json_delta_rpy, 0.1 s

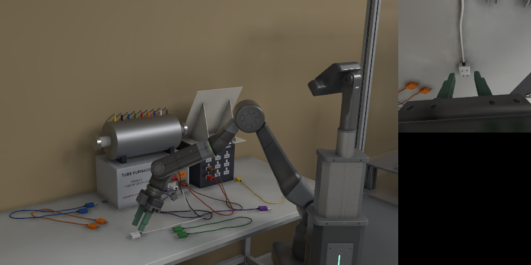R 73 645 43, -27 42 -87, -84 -54 0, 39. Base. Camera -1393 466 781, 97 -3 -25, -2 -100 1

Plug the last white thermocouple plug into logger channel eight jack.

{"arm": {"position": {"x": -0.8, "y": 1.1, "z": -5.9}, "rotation": {"roll": 0.3, "pitch": 0.3, "yaw": 0.7}}}
